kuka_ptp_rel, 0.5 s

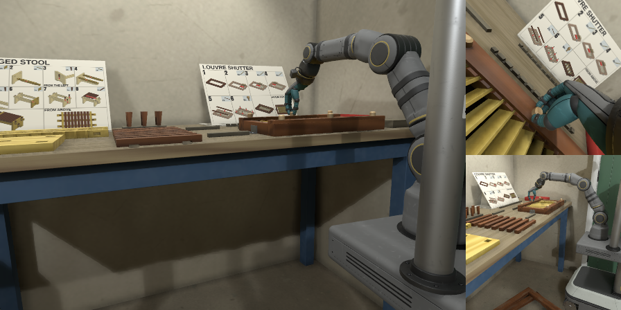R joints -1 26 3 61 1 56 -3, 616 43 859, 0 1 -100, 99 10 0, 12, tips 13 26 104, 18 51 105, 3 50 105. Torso joints 255. Base. Camera -389 582 893, 94 -29 -17, -30 -95 -2

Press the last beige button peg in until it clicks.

GRIP(16.8)
SET_thumb({thumb_x -0.2, thumb_y -9.9, thumb_z 2.3})
SET_index({index_x -0.1, index_y 6.3, index_z 1.4})
SET_middle({middle_x -0.1, middle_y 4.9, middle_z 0.5})
